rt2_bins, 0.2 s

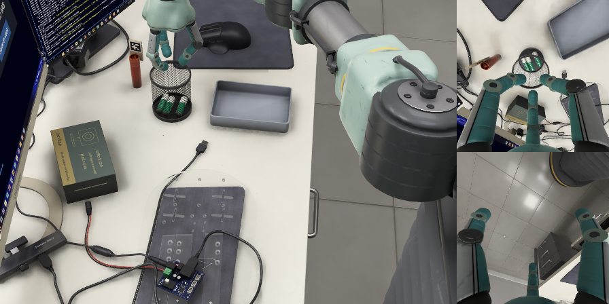R 519 -216 1038, 0 0 -100, 0 100 0, 142, tips 0 -82 147, 71 41 147, -71 41 147. L 545 569 881, 0 0 -100, 2 -100 0, 27, tips 0 22 146, 19 -11 146, -19 -11 147. Camera -431 359 1708, 67 6 -74, 12 -99 2

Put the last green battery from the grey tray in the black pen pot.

0 128 128 128 128 128 128 0 128 128 128 128 128 128 128 128 128 128 128 129 128 128 128 206 128 128 128 128 128 128 128 128 128
